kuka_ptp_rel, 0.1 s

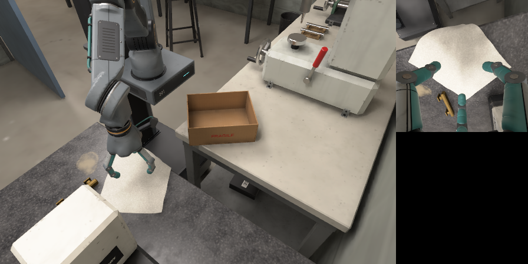R joints 49 42 77 -20 72 -24, 444 -436 177, -1 0 -100, 71 -71 -1, 89, tips 0 -53 147, 45 26 147, -45 26 147. Torso joints 496. Camera 866 -655 771, -43 53 -73, 80 60 -3

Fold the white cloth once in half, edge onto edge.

PTP_REL {A1 0.04, A2 0.67, A3 0.81, A4 0.57, A5 -1.79, A6 0.54}
GRIP(89.6)
